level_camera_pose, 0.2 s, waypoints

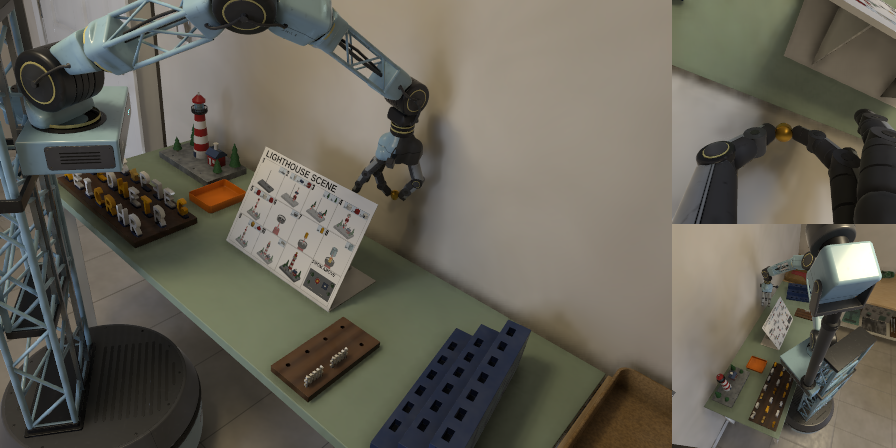R 217 709 1298, 5 99 9, -92 1 40, 19, tips 0 -22 176, 30 100 174, 0 20 177, -30 96 176. Base. Camera 951, 4 54 84, 100 -8 0
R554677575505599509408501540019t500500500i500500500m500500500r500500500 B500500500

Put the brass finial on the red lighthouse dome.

R542672585505599514407500537005t500506498i500497501m500489496
